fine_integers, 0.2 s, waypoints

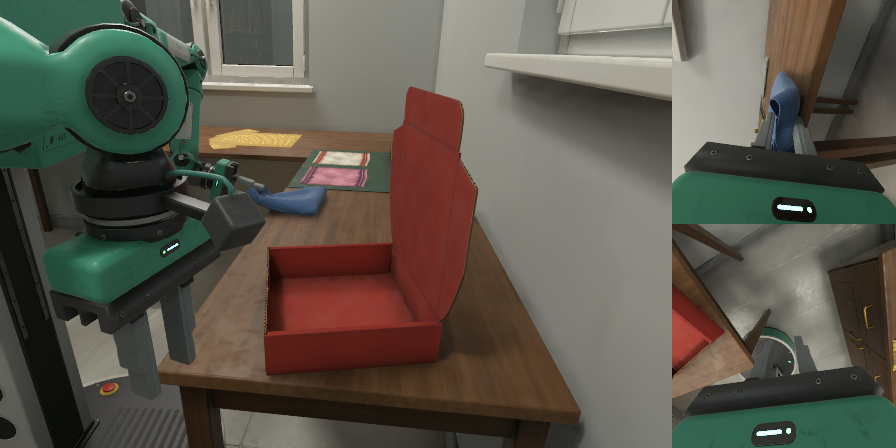R 419 -449 170, 0 0 -100, -34 -94 0, 30. L 339 361 40, 96 -9 -28, -28 3 -96, 27. Base. Camera 554 -714 404, 0 92 -39, 100 1 2
41902,-44866,17038,-30913,5430,-69,3033,33909,36118,3965,-13540,14993,-11197,2703,0,0,0

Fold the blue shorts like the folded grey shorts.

41893,-44891,17032,-30904,5428,-66,3033,33036,36246,3953,-13544,14993,-11193,2374,-4,-21,1
